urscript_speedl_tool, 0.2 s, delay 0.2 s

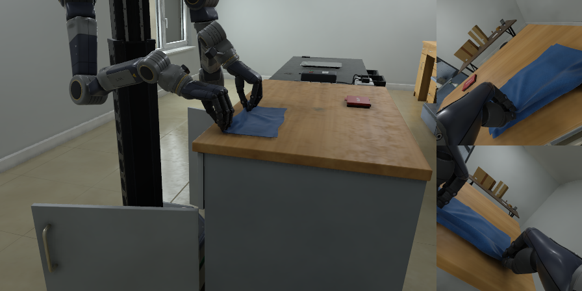R 21 280 922, 40 91 -13, 86 -42 -27, 0, tips 15 38 126, 22 49 125, 3 48 125, -13 47 121, -28 49 109. L 95 279 1108, 5 100 -1, -95 5 30, 0, tips 15 -40 126, 22 -52 126, 4 -52 126, -13 -47 121, -28 -49 109. Camera 1151, 0 35 94, 100 -1 0

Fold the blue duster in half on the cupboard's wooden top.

speedl(in_tool([0.000, 0.000, 0.000, 0.00, 0.00, 0.00]), a=5) # right
rq_move(255) # right
set_thumb([0.000, 0.000, 0.000]) # right
set_index([0.000, 0.000, 0.000]) # right
set_middle([0.000, 0.000, 0.000]) # right
set_ring([0.000, 0.000, 0.000]) # right
set_little([0.000, 0.000, 0.000]) # right
speedl(in_tool([0.000, 0.000, 0.006, 0.00, 0.00, 0.00]), a=5) # left
rq_move(255) # left
set_thumb([0.000, 0.000, 0.000]) # left
set_index([0.000, 0.000, 0.000]) # left
set_middle([0.000, 0.000, 0.000]) # left
set_ring([0.000, 0.000, 0.000]) # left
set_little([0.000, 0.000, 0.000]) # left
